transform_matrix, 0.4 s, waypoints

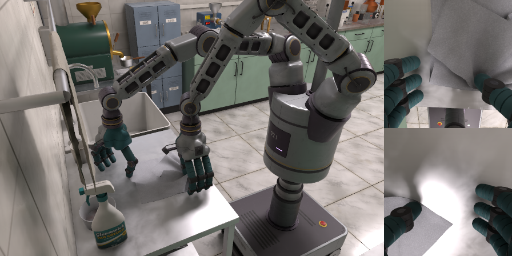R 928 -178 893, 5 -5 -100, 57 -82 6, 100, tips 0 -66 232, 37 62 234, 0 62 234, -37 62 234. L 655 35 893, 1 6 -100, 0 -100 -6, 100, tips 0 65 232, 37 -63 234, 0 -63 234, -37 -63 234. Camera 1034 856 1695, -36 -78 -52, -91 42 0
right matrix: 0.817 0.575 0.045 0.928 0.577 -0.816 -0.045 -0.178 0.011 0.063 -0.998 0.893; gripper: 0.100; thumb: 0.000 -0.066 0.232; index: 0.037 0.062 0.234; middle: 0.000 0.062 0.234; ring: -0.037 0.062 0.234
left matrix: 1.000 0.003 0.010 0.655 0.002 -0.998 0.055 0.035 0.010 -0.055 -0.998 0.893; gripper: 0.100; thumb: 0.000 0.065 0.232; index: 0.037 -0.063 0.234; middle: 0.000 -0.063 0.234; ring: -0.037 -0.063 0.234

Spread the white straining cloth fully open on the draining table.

right matrix: 0.818 0.572 0.057 0.929 0.575 -0.816 -0.064 -0.179 0.010 0.085 -0.996 0.893; gripper: 0.101; thumb: 0.000 -0.067 0.232; index: 0.037 0.063 0.234; middle: 0.000 0.063 0.234; ring: -0.037 0.063 0.234
left matrix: 1.000 -0.001 0.000 0.654 -0.001 -0.998 0.069 0.037 0.000 -0.069 -0.998 0.897; gripper: 0.099; thumb: 0.000 0.064 0.233; index: 0.037 -0.063 0.235; middle: 0.000 -0.063 0.235; ring: -0.037 -0.063 0.235
